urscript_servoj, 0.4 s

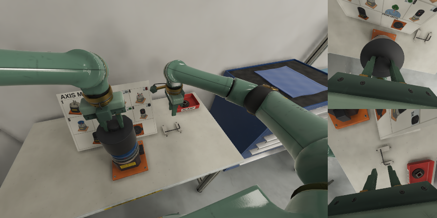R joints 70 34 -69 87 110 -118 0, 510 -196 179, 0 0 -100, 100 -3 0, 30. L joints 114 20 -111 103 131 -87 102, 422 57 277, 0 0 -100, -2 -100 0, 39. Torso joints 411. Base. Camera 120 -25 629, 66 -21 -72, -31 -95 0
servoj([1.2261, 0.5918, -1.2114, 1.5214, 1.9144, -2.0549, 0.0034]) # right
rq_move(184) # right
servoj([1.9810, 0.3479, -1.9328, 1.8020, 2.2781, -1.5108, 1.7784]) # left
rq_move(165) # left
set_torso([0.411])
set_base([0.000, 0.000, 0.0000])

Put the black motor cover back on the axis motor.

servoj([1.9402, 0.3460, -1.9477, 1.8055, 2.2196, -1.4770, 1.7800]) # left
rq_move(188) # left
set_base([0.000, 0.000, -0.0003])
